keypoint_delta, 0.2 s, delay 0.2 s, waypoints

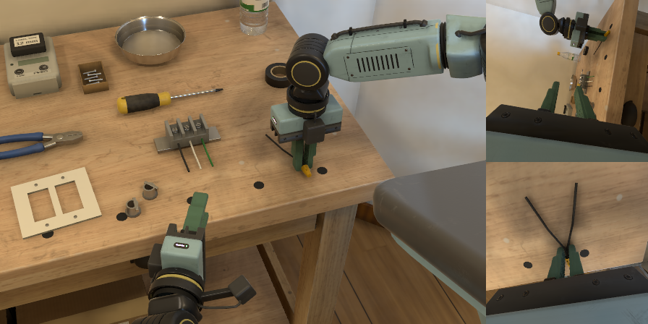R 122 798 803, 2 100 -6, 95 -1 31, 10. L -47 683 587, 15 0 99, -1 100 0, 30. Camera 813, 1 71 71, 100 -2 0

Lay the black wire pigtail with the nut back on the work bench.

R500500500480500493520500507 L499500500501500500501500500
